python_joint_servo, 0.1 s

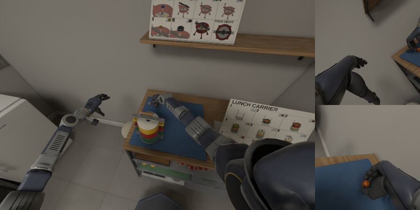R joints 12 54 -42 26 34 -29 0, 741 -202 880, 15 2 -99, 98 10 15, 20, tips 15 28 125, 21 63 126, 4 63 126, -13 65 122, -27 67 110. L joints 39 47 -64 63 92 -24 -54, 698 148 1017, 50 -33 -80, -68 43 -60, 96, tips 15 12 123, 21 -106 124, 4 -106 125, -13 -107 122, -28 -104 102. Torso joints 702. Base. Camera 112 -23 1563, 66 -20 -73, -29 -96 0
right.servo_j([0.214, 0.939, -0.739, 0.461, 0.598, -0.504, 0.001])
right.gripper.move(0.020)
right.move_thumb(0.015, 0.028, 0.125)
right.move_index(0.021, 0.063, 0.126)
right.move_middle(0.004, 0.063, 0.126)
right.move_ring(-0.013, 0.065, 0.122)
right.move_little(-0.027, 0.067, 0.110)
left.servo_j([0.687, 0.817, -1.109, 1.091, 1.611, -0.423, -0.950])
left.gripper.move(0.096)
left.move_thumb(0.015, 0.012, 0.123)
left.move_index(0.021, -0.106, 0.124)
left.move_middle(0.004, -0.106, 0.125)
left.move_ring(-0.013, -0.107, 0.122)
left.move_little(-0.028, -0.104, 0.102)
torso.move(0.702)
base.move(0.000, 0.000, 0.000)

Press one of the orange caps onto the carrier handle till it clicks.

right.servo_j([0.213, 0.938, -0.738, 0.460, 0.598, -0.501, 0.000])
right.gripper.move(0.000)
right.move_thumb(0.015, 0.033, 0.125)
right.move_index(0.021, 0.057, 0.126)
right.move_middle(0.004, 0.057, 0.126)
right.move_ring(-0.013, 0.060, 0.122)
right.move_little(-0.027, 0.062, 0.110)
